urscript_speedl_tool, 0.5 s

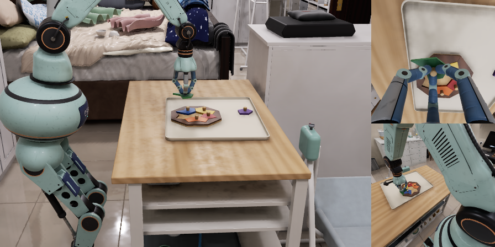R 1 572 1718, -1 100 1, 91 1 -42, 10, tips 0 -12 146, 12 7 146, -11 6 146. Base. Camera 661, 0 39 92, 100 -1 0

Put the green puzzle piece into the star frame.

speedl(in_tool([-0.080, 0.032, 0.003, 0.00, 0.01, 0.64]), a=5)
rq_move(255)
set_thumb([0.000, 0.000, 0.000])
set_index([0.000, 0.000, 0.000])
set_middle([0.000, 0.000, 0.000])
set_base([0.000, 0.000, 0.000])
